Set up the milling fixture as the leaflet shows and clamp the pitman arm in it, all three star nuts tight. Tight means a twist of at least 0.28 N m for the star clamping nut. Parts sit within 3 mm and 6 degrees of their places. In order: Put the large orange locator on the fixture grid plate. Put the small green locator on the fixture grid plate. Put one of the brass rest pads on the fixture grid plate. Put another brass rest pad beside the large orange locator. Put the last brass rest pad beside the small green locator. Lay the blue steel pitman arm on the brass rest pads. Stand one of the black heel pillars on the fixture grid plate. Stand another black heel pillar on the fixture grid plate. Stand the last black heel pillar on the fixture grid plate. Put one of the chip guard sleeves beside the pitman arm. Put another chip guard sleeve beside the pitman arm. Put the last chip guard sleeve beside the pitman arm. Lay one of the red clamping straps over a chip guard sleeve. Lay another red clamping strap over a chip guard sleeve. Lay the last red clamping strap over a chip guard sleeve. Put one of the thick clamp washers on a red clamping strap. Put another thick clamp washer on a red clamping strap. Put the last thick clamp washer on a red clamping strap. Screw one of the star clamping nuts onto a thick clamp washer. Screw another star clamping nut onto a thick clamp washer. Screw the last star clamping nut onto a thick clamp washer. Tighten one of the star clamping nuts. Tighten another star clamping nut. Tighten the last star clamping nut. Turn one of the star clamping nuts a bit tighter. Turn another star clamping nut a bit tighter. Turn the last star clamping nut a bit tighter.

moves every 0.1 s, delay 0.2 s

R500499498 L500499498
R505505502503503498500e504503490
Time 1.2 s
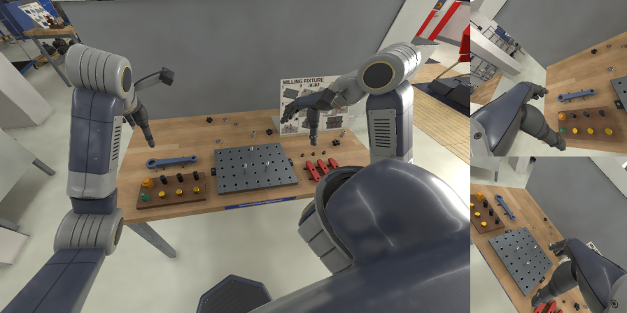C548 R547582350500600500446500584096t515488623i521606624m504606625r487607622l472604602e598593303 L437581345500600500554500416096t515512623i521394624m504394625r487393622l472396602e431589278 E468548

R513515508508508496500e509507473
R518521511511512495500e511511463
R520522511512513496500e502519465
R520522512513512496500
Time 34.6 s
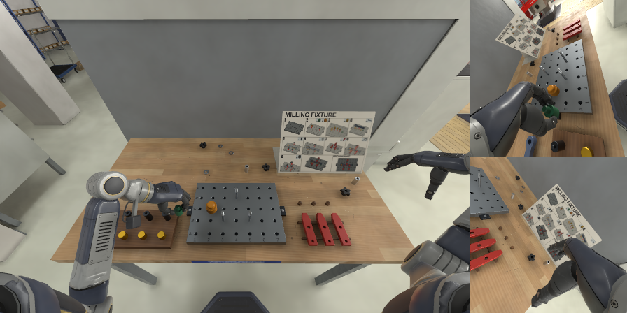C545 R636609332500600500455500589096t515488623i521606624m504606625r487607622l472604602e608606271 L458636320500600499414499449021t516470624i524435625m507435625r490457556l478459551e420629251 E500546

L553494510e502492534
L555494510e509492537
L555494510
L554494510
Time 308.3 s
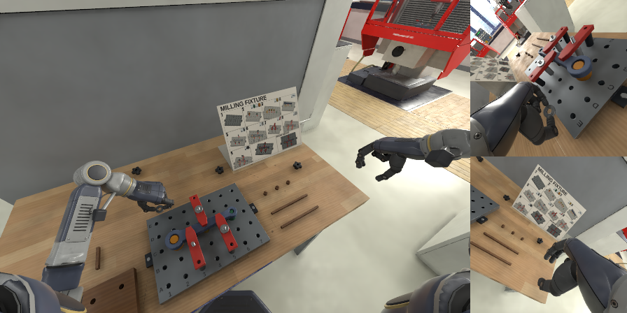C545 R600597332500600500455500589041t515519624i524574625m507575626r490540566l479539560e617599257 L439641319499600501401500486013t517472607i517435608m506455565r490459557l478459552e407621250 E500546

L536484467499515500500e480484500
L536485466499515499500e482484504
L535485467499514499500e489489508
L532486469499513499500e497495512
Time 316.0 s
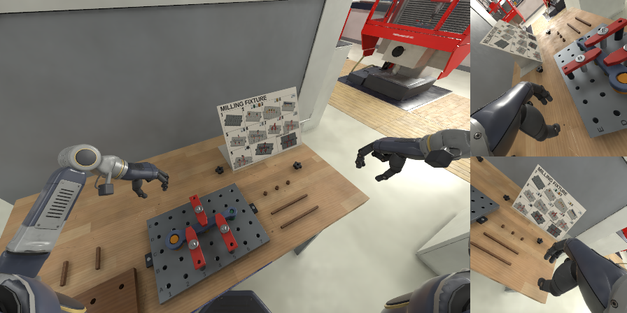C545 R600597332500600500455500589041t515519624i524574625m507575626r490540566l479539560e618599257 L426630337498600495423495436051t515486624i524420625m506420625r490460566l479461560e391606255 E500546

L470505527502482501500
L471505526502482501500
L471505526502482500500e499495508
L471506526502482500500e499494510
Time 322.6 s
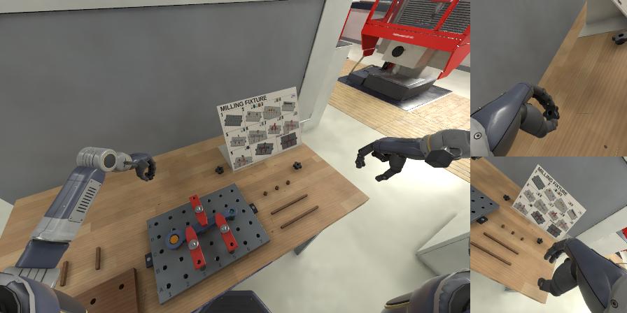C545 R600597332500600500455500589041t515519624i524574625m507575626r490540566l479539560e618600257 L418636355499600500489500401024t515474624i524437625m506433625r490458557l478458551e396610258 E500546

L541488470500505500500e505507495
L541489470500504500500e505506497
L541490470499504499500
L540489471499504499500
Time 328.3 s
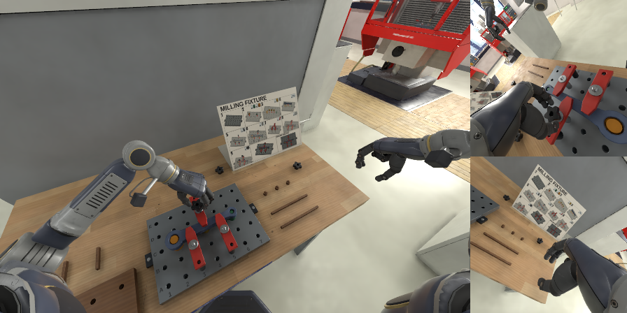C545 R600597332500600500455500589041t515519624i524574625m507575626r490540566l479539560e617600257 L471623320500600501400500502044t515484624i524426625m506424625r490458558l478459553e395600273 E500546

L503501518500482500500r500500502l500500503e502500503
L503503518500481500500l500500502e503502502
L504505517500481499500r500500502e503503501
L504505517500482499500r500500502
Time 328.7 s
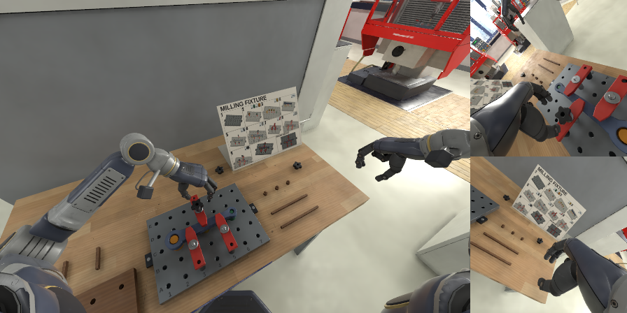C545 R600597332500600500455500589041t515519624i524574625m507575626r490540566l479539560e617600257 L472621326500600500402500479051t515486624i524421625m506420625r490459562l478460557e395599275 E500546

L504505517501482500500r500500502l501500501
L504504517501482500500r500500502
L504504516500482500500
L504504517500482500500r500501501l500501501
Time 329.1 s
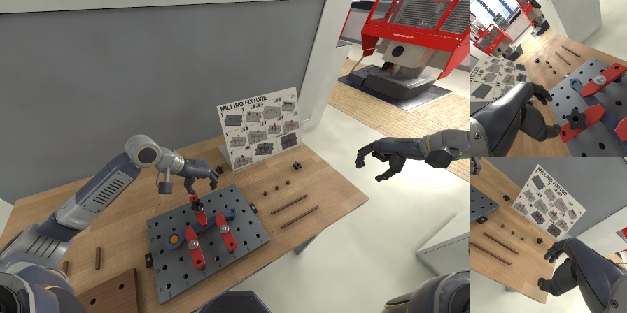C545 R600597332500600500455500589041t515519624i524574625m507575626r490540566l479539560e617600257 L474624334500600500412500453051t515486624i524421625m506420625r490459564l478460559e397601276 E500546

L504504517501482500500
L503503517501481500500r500501501
L503503517501481500500e508498511
L504503518500482500500
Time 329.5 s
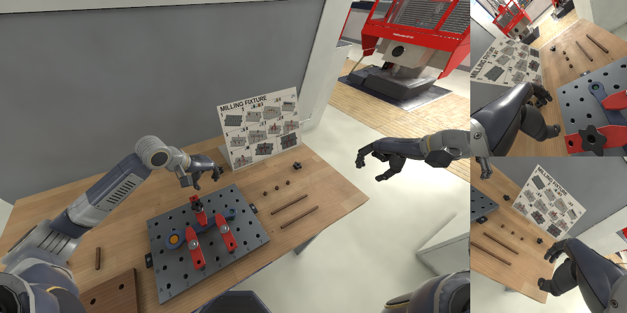C545 R600597332500600500455500589041t515519624i524574625m507575626r490540566l479539560e617600257 L476626342500600500428500431051t515486624i524421625m506420625r490460566l478461560e400602280 E500546

L504503518500482500500
L503504518501482500500
L503505518501482501500
L503505519500482501500
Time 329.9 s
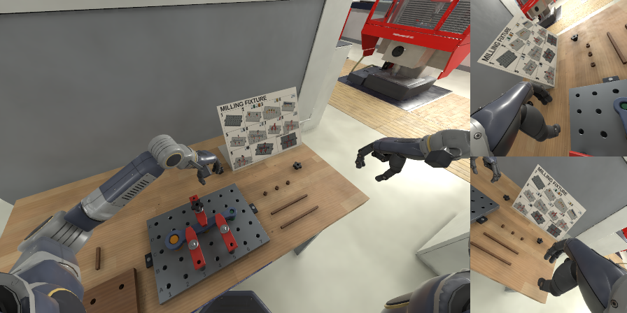C545 R600597332500600500455500589041t515519624i524574625m507575626r490540566l479539560e617600256 L478627351500600500450500413051t515486624i524421625m506420625r490460566l478461560e405601285 E500546

L503505519500482500500
L503505518501481500500
L504506518501481500500e517497515
L504506518501482500500
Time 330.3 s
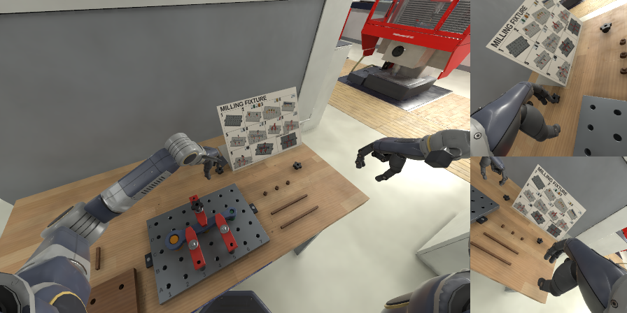C545 R600597332500600500455500589041t515519624i524574625m507575626r490540566l479539560e617600256 L479630359500600500476499403051t515486624i524421625m506420625r490460566l478461560e412602291 E500546

L503505518500482500500
L503504518500482500500
L504505517501482500500
L504506516501482500500
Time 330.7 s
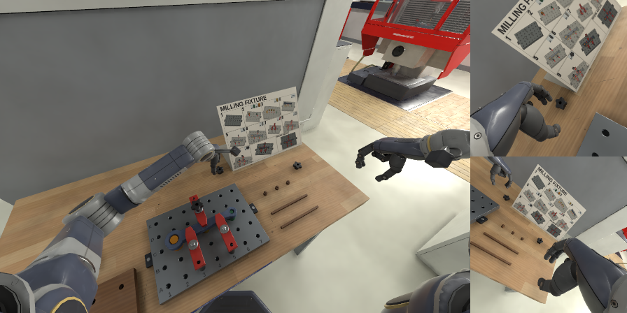C545 R600597332500600500455500589041t515519624i524574625m507575626r490540566l479539560e617600256 L481632368500600499504499400051t515486624i524421625m506420625r490460566l478461560e420600298 E500546

L502509514500482500500
L501512512500482500500
L501518507501485500500e517499506
L500520503501489500500
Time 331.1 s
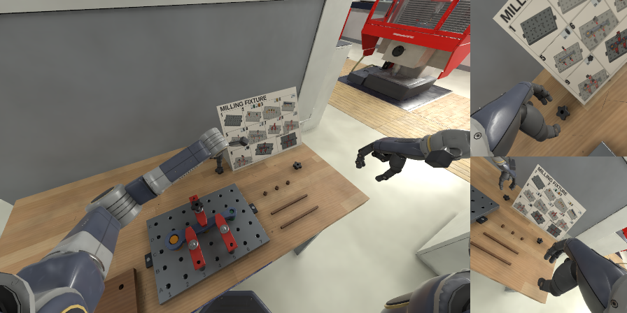C545 R600597332500600500455500589041t515519624i524574625m507575626r490540566l479539560e617600256 L482636375500600499531499405051t515486624i524421625m506420625r490460566l478461560e430599302 E500546

L499513500
L499504499500499500500
hold
L499499499500500500500
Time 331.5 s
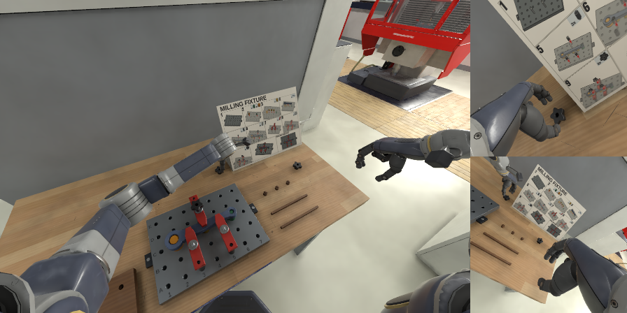C545 R600597332500600500455500589041t515519624i524574625m507575626r490540566l479539560e617600256 L482643377500600500544500410051t515486624i524421625m506420625r490460566l478461560e433600303 E500546

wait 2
L499506499500499500500
L499512499500497500500
L499514499
L500512500
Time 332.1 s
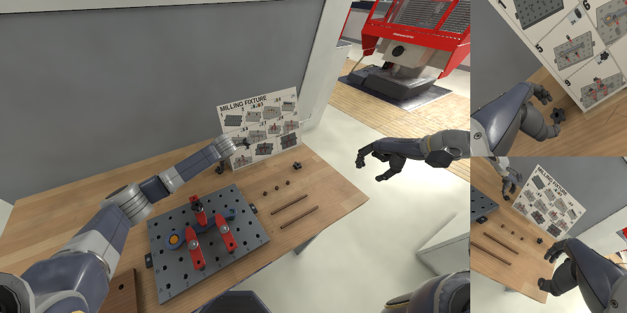C545 R600597332500600500455500589041t515519624i524574625m507575626r490540566l479539560e617600256 L482645377500600500545500411051t515486624i524421625m506420625r490460566l478461560e434601303 E500546

L500510499
L499507499
L499503499
L499501499
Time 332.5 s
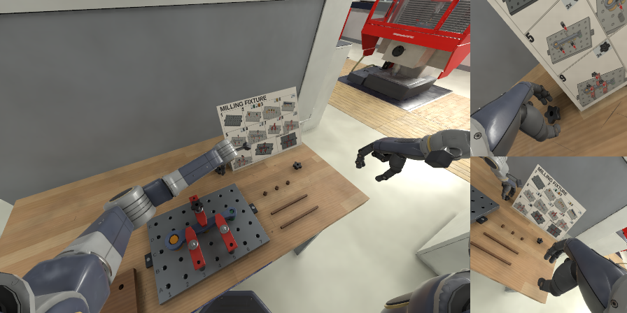C545 R600597332500600500455500589041t515519624i524574625m507575626r490540566l479539560e617600256 L483650377499600499546500411051t515486624i524421625m506420625r490460566l478461560e435602302 E500546

hold
hold
Lt500496500i500504500m500504500
Lt500495500i500505500m500505500
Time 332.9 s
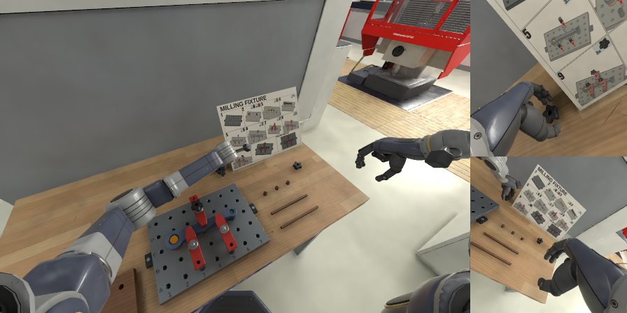C545 R600597332500600500455500589041t515519624i524574625m507575626r490540566l479539560e617600256 L483651377500600500546500411051t515486624i524421625m506420625r490460566l478461560e435603302 E500546

Li500505500m500505500
Lt499496500i500505500m500505500
Lt499496500i500505500m500505500
Lt500496500i500505500m500505500
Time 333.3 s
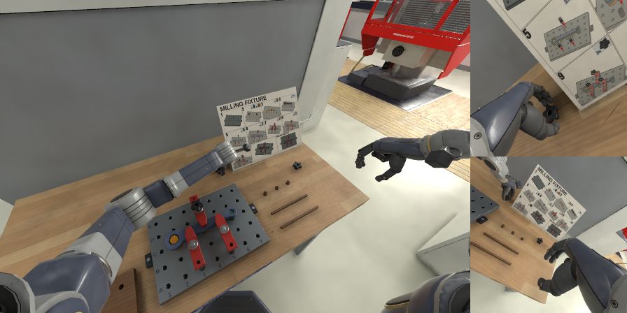C545 R600597332500600500455500589041t515519624i524574625m507575626r490540566l479539560e617600256 L483651377500600500546500411040t515481624i524426625m506426625r490460566l478461560e435603302 E500546

L499499499t500496500i500505500m500505500
Lt500496500i500505500m500505500
Lt500496500i500505500m500505500
Lt500501500i500505500m500501500
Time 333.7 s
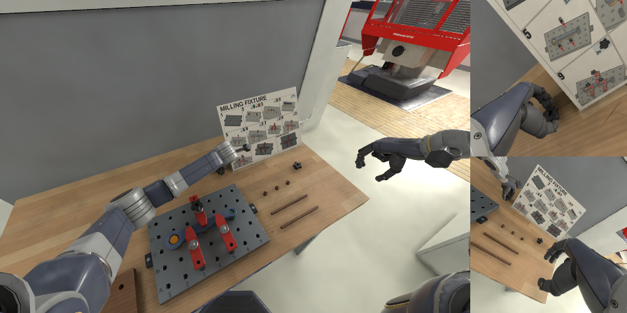C545 R600597332500600500455500589041t515519624i524574625m507575626r490540566l479539560e617600256 L483651377500600500546500411030t515477624i524433625m506432625r490460566l478461560e435603302 E500546

Lt500499500i499500500
Lt501492498i499502499m500503498r500500499l501499499
Lt501484497i499504499m500506498r500500497l501500497
Lt501486497l501500497
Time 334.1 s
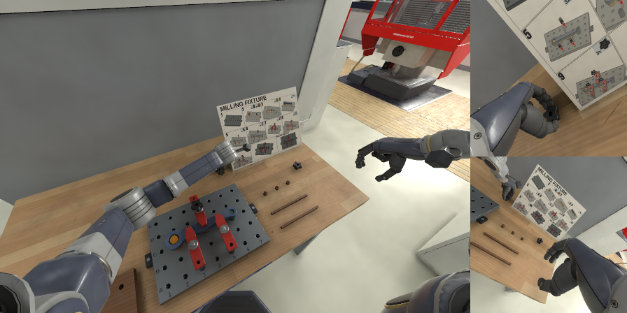C545 R600597332500600500455500589041t515519624i524574625m507575626r490540566l479539560e617600256 L483650377500600500546500411029t515477625i523435625m506433625r490460566l479461560e435603302 E500546

Li499506498m500506498r500500497l501500497
L499498498t500489498m500507498r500500497l501499497
L499490497500501499500
L500482493500503499500r500500497l500500498
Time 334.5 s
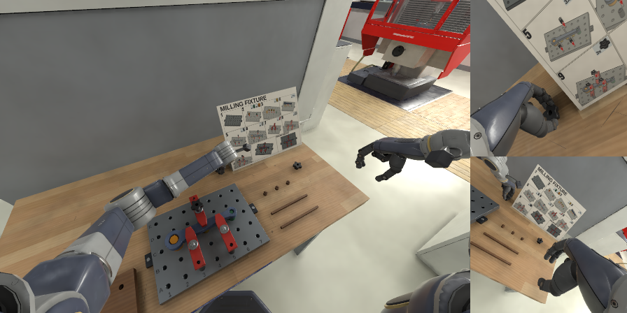C545 R600597332500600500455500589041t515519624i524574625m507575626r490540566l479539560e617600256 L483650377500600500546500411026t515475624i523435625m506433625r490460562l479461556e435603302 E500546

L502479480501508500500i500505499r500499497l500500498e485500496
L503481466500514500500e478504490
L503483457500517500500t501487497r500499498l500499498e475508485
L503484454500518500500t501486496i499506498m500508497r500499498e476509483
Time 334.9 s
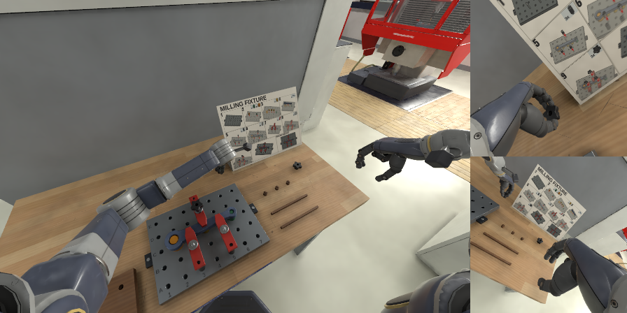C545 R600597332499600500455500589041t515519624i524574625m507575626r490540566l479539560e617600256 L484643369500600500535500406026t515475625i524436625m506433625r490460559l479460553e428603299 E500546

L504485452499519500500t501484496e479508484
L505484453499519500500t501484495i498507498m499509496r500499499l500499499e481505485
L506484452499519500500m499509497r500499499e484504487
L507484451499519500500l500499499e486503488
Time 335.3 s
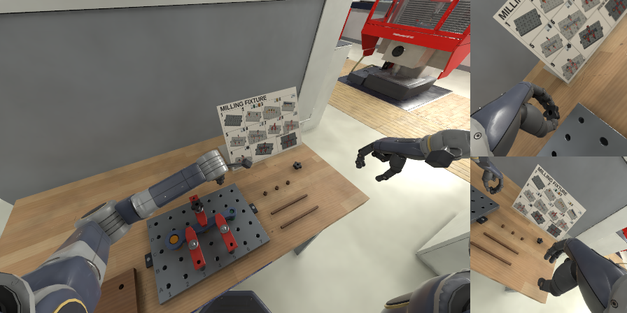C545 R600597332499600500455500589041t515519624i524574625m507575626r490540566l479539560e617600257 L486635349500600501508501400025t515474624i524436625m506433625r490459557l478459552e418607292 E500546

L507483450499519500500e488501490
L506482451500519500500e490499492
L506484452500519500500e491499494
L505487453499519500500e493499494
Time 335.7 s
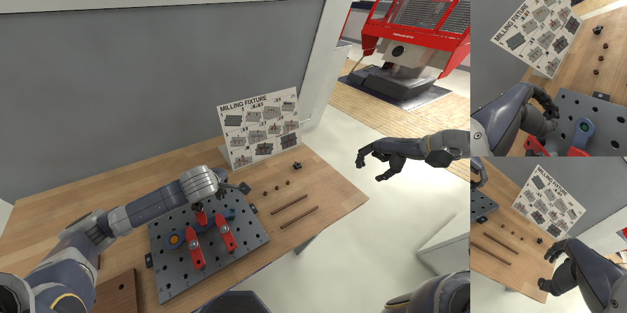C545 R600597332499600500455500589041t515519624i524574625m507575626r490540566l479539560e617600257 L490628328500600501480501402025t515474624i524436625m505433625r490458556l478458551e413607287 E500546

L505487454499518501500e494498497
L504488455499517500500e497497498
L503495465499513500500
L502502476499509500500
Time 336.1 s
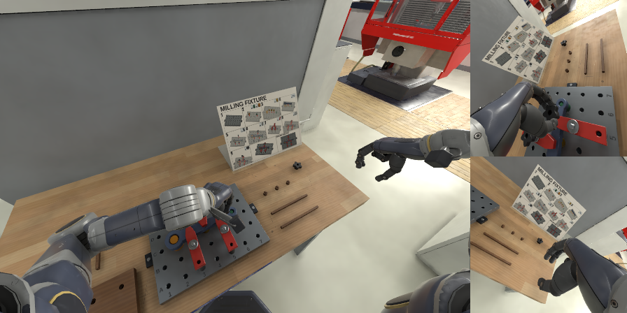C545 R600597332499600500455500589041t515519624i524574625m507575626r490540566l479539560e617600257 L492622309500600500455500411025t515474624i524436625m505433625r490458556l478458551e410607285 E500546

L502503488t499487497i499506498m501508497r499499499
L500501496500501500500t499490498i499504499m501507498
hold
L499500499
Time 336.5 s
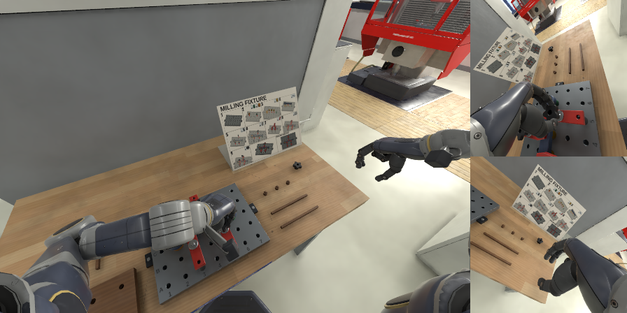C545 R600597332500600500455500589041t515519624i524574625m507575626r490540566l479539560e617600257 L493623303500600500448500415025t514475624i524436625m506433625r490457556l478458551e409608284 E500546

hold
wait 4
L499501500501500500500
L500503501
L500504501501500499500
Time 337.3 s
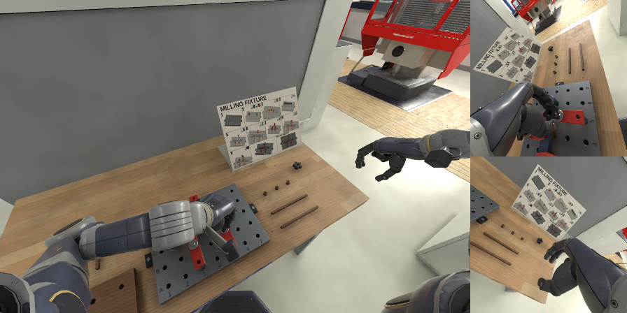C545 R600597332500600500455500589041t515519624i524574625m507575626r490540566l479539560e617600257 L493623303500600500448500415026t514475624i524436625m506433625r490457556l478458551e409608283 E500546

L500503501
L499503500
L499503500
L499504500
